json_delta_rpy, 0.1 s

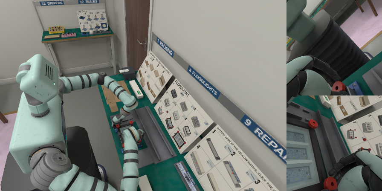R 475 -73 59, -1 -1 -100, 80 60 -1, 27, tips 13 20 104, 18 59 105, 3 59 105. L 382 80 59, 0 -1 -100, 99 16 0, 19, tips 15 -24 105, 18 -55 105, 3 -56 105. Base. Camera 268 -573 920, 30 68 -67, 93 -38 4

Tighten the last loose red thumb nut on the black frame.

{"right": {"position": {"x": -0.8, "y": -0.4, "z": 0.2}, "rotation": {"roll": -0.2, "pitch": 0.0, "yaw": 11.5}, "grip": 0.37, "thumb": {"thumb_x": 0.0, "thumb_y": -1.3, "thumb_z": 0.0}, "middle": {"middle_x": 0.0, "middle_y": 1.3, "middle_z": 0.0}}, "left": {"position": {"x": 0.1, "y": -0.1, "z": 0.5}, "rotation": {"roll": -0.2, "pitch": -0.3, "yaw": 8.4}, "grip": 0.26, "index": {"index_x": 0.1, "index_y": -1.2, "index_z": 0.0}}}
